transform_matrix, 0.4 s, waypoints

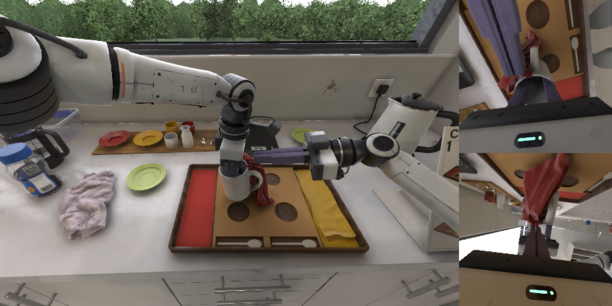R 506 -100 163, 21 95 -22, -98 22 0, 1. L 501 -37 77, 0 -1 -100, -98 21 0, 36. Base. Head -3 39. Camera 156 -5 466, 78 -4 -63, -5 -100 0
right matrix: -0.046 -0.976 0.214 0.506 -0.215 0.218 0.952 -0.100 -0.976 -0.002 -0.220 0.163; gripper: 0.001
left matrix: -0.211 -0.977 -0.003 0.501 -0.977 0.211 -0.007 -0.037 0.007 0.001 -1.000 0.077; gripper: 0.036
base: 0.000 0.000 0.000
head: -0.053 0.680

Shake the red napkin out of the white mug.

right matrix: -0.046 -0.976 0.215 0.509 -0.216 0.220 0.951 -0.114 -0.975 -0.002 -0.221 0.165; gripper: 0.000
left matrix: -0.211 -0.977 -0.003 0.500 -0.977 0.211 -0.009 -0.036 0.010 0.001 -1.000 0.078; gripper: 0.070
